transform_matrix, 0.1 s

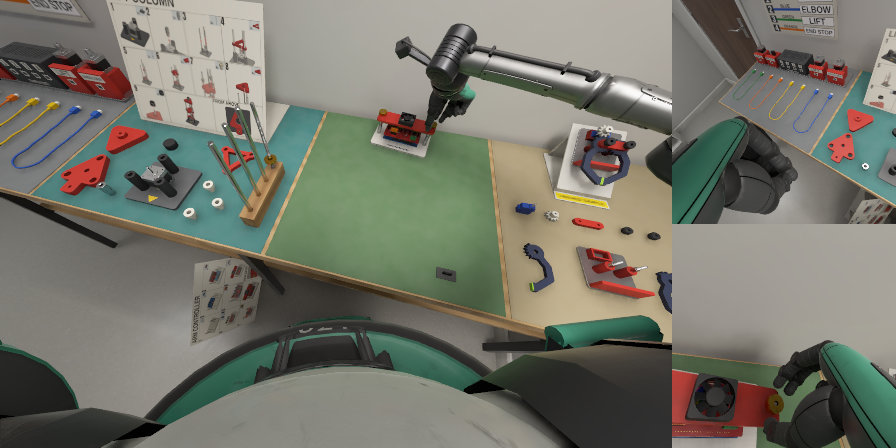R 595 -316 940, 5 -4 -100, 64 -77 6, 32, tips 15 23 124, 24 70 125, 7 70 125, -10 41 66, -22 39 60. L 343 626 1323, 7 -27 -96, -79 -60 11, 0, tips 13 -49 120, 20 -51 125, 3 -48 124, -12 -47 120, -27 -52 109. Base. Head -6 56. Camera 108 -7 1313, 48 -6 -87, -10 -99 1
right matrix: 0.767 0.640 0.046 0.595 0.641 -0.766 -0.042 -0.316 0.008 0.062 -0.998 0.940; gripper: 0.032; thumb: 0.015 0.023 0.124; index: 0.024 0.070 0.125; middle: 0.007 0.070 0.125; ring: -0.010 0.041 0.066; little: -0.022 0.039 0.060
left matrix: 0.604 -0.794 0.073 0.343 -0.754 -0.598 -0.271 0.626 0.259 0.108 -0.960 1.323; gripper: 0.000; thumb: 0.013 -0.049 0.120; index: 0.020 -0.051 0.125; middle: 0.003 -0.048 0.124; ring: -0.012 -0.047 0.120; little: -0.027 -0.052 0.109
base: 0.000 0.000 0.000
head: -0.101 0.971

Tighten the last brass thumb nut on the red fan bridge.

right matrix: 0.596 0.802 0.037 0.594 0.803 -0.596 -0.031 -0.316 -0.003 0.048 -0.999 0.943; little: -0.021 0.039 0.060
left matrix: 0.604 -0.794 0.074 0.344 -0.754 -0.598 -0.271 0.626 0.259 0.108 -0.960 1.323; thumb: 0.018 -0.062 0.114; index: 0.019 -0.036 0.119; middle: 0.005 -0.044 0.122
